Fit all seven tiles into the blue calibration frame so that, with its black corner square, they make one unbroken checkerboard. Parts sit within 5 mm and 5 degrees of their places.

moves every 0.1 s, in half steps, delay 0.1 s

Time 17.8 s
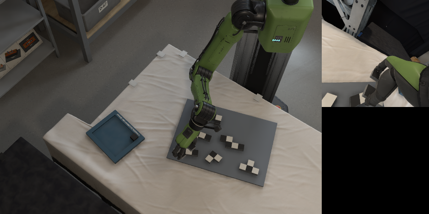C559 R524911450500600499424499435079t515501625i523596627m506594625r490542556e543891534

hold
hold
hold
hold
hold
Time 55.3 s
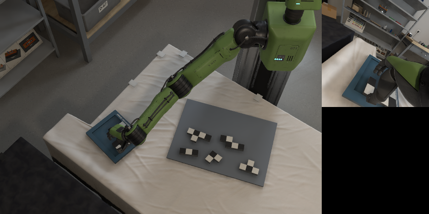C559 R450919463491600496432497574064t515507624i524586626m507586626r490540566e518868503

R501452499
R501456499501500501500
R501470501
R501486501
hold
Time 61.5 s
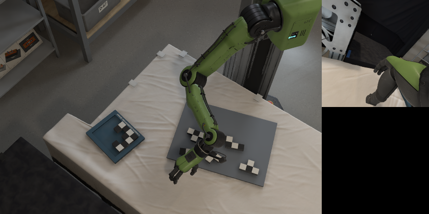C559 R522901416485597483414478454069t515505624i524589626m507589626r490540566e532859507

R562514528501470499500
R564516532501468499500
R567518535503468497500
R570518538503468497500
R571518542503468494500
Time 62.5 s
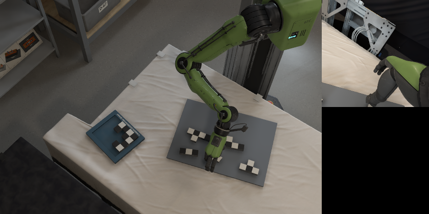C559 R555909436500598482451484414069t515505624i524589626m507589626r490540566e527861527

R553520572507478493500
R547520575507478493500
R543518576508480494500
R537514573508482494500
R530514569508486494500
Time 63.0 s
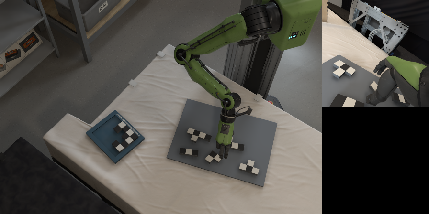C559 R568913454508599489469492405069t515505624i524589626m507589626r490540566e526860540

R523510556507490496500
R516508541506492497500
R509504523
hold
R500502503
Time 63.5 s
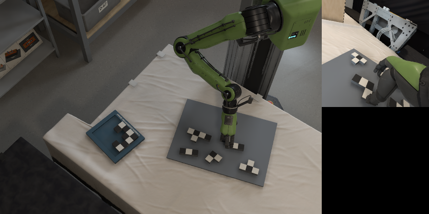C559 R574915466512599495477498403069t515505624i524589626m507589626r490540566e526858548

hold
hold
R503508503
R504518504501500499500
R504528501501500499500
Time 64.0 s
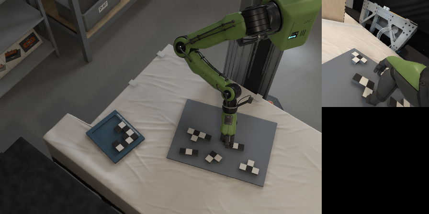C559 R574916467512599495478498403069t515505624i524589626m507589626r490540566e527858548

R503534500503498500500
R501536501
R500532500501498499500
R500524500
R501518499
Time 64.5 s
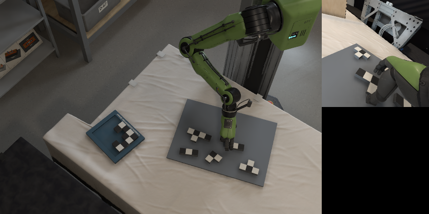C559 R574924467513599497479500402069t515505624i524589626m507589626r490540566e533863552

R500512500
R500506500
hold
R500500500
hold
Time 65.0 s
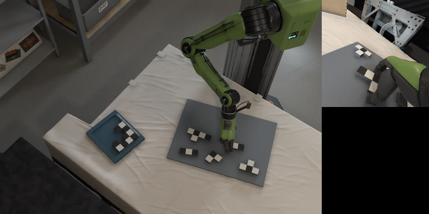C559 R574927467513599498479500402069t515505624i524589626m507589626r490540566e534865553

hold
R500500500t500505500i500496500m500495500
hold
Rt500505500i500496500m500495500
Rt500505500i500495500m500495500
Rm500495500
Rt500504500i500495500m500495500
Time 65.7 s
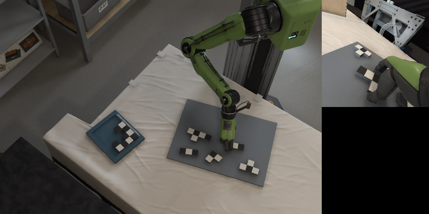C559 R574927467513599498479500402056t515511624i524582626m507582626r490540566e534865553

Rt500504500i500495500m500498500
Rt500499500i500495500m500500499
Rt500505500i500499500m500497499
Rt501511499i500497500m500494499r500500497
Rt501516498i499495499m500493499
Ri499494499r500500497
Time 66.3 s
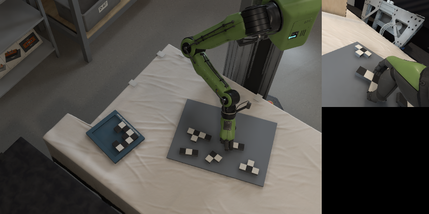C559 R574927467513599498479500402052t515512624i524580626m507579625r490540565e534865553

Rt501516498i499492499m499491498r500500497
Rt501515498
Rr500500497
hold
Rr500501497
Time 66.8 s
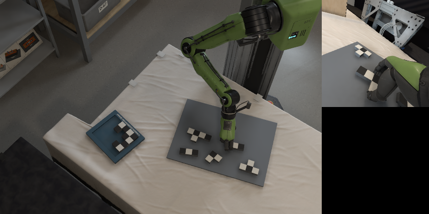C559 R574927467513599498479500402051t515514624i523579625m506579625r490540560e534865553

hold
hold
R500492500t500515498r500501498
R500482500
R500470500499502501500
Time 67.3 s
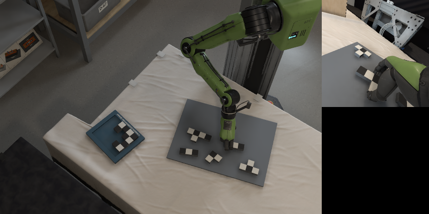C559 R574926467513599497479500402051t515514624i523579625m506579625r490542557e534865552

R501462501
R501458501499504501500
R500460500
R500468500499504501500
R500478500
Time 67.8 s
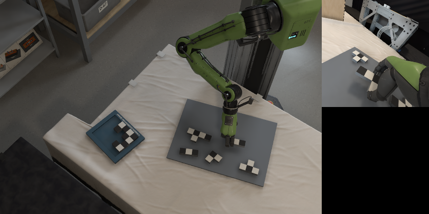C559 R574916467512599496476499403051t515514624i523579625m506579625r490542556e529860549

R500488500
hold
hold
hold
B501500498
B503500490
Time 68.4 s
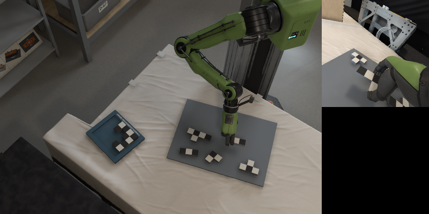C559 R574914467512599496476499403051t515514624i523579625m506579625r490542556e527859548

B506500478
R500500500 B508500465
R499500501 B511499454
B514499444
B517499436
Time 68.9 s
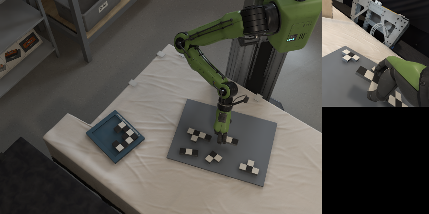C559 R565914469511599495465499406051t515514624i523579625m506579625r490542556e527858554

B519499429
B520499423
R499498501 B521498418
R499498501 B521498415
Rt499515498m501492498r500501500 B521498416
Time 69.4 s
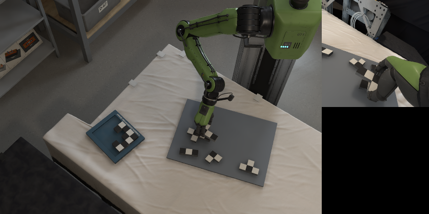C559 R544914479509599492442499419051t515514624i523579625m506579625r490542556e529858569

B521498418
B521498421
B519498426
B517499433
B515499442
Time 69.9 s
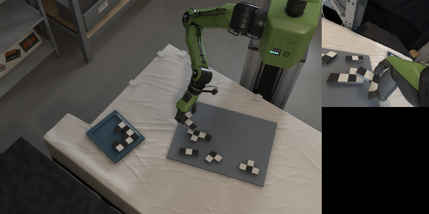C559 R526914494507599489421499438050t514514624i523579625m507579625r490543556e536858586

B513499451
R501500499t502515498 B511499462
B508499474
B504499486
R501498499
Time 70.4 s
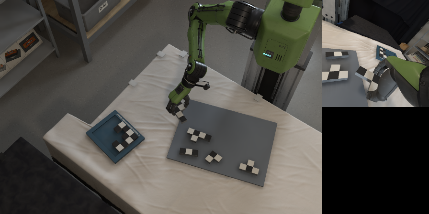C559 R518914504505599489413499450051t514513624i523579625m507579625r490543556e543858594

R501498499
hold
hold
R490494493497498503500 B500500500
R479488487493498504500
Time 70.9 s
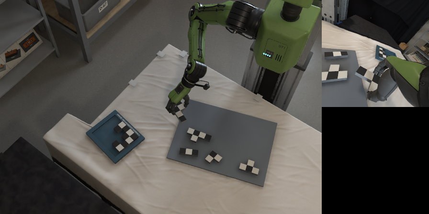C559 R518914504505599488413499450051t514513624i523579625m507579625r490543556e543859594

R460484480490496507500
R445480476489494509500
R431474476489490511500
R422472479490490513500
R416472482494490511500
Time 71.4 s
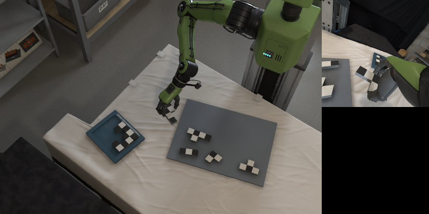C559 R504909499498598480417488446051t514513624i523579625m507579625r490543556e531850593

R415472486499492513500
R415470489501492513500
R415470489500494511500
R415470492501496510500
R417472493501496507500t502515498m499491498
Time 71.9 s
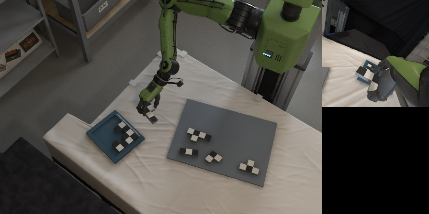C559 R482902496490597478423479440051t514513624i523579625m507579625r490543556e511829586

R417472496501496507500
R415472498
R414468496503498503500
R417464493
R418460489501500499500
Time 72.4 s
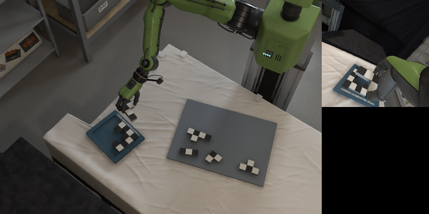C559 R459894495487597480425477438051t515513624i523579625m506579625r490543556e500810576

R421460489503502497500
R426458483503500494500
R436458473503500491500
R452456458506498489500
R467456442507494487500
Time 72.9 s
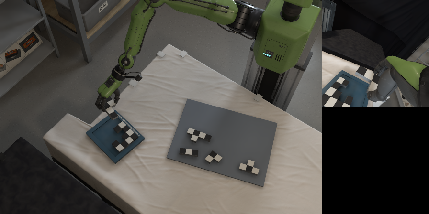C559 R440884491492598482424482437051t516513624i523579625m506579625r490543556e495793558

R483456429508492486500
R494458421508492486500
R504464422510494487500
R510470431508494489500
R510478448506496491500
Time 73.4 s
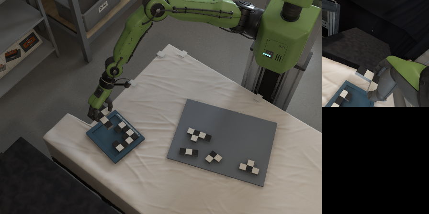C559 R438874472506599489427497432051t516513624i523579625m506579625r490543556e495782532

R508486466504498496500
R506494483t500516498i500493499m500492499
hold
hold
R501498501
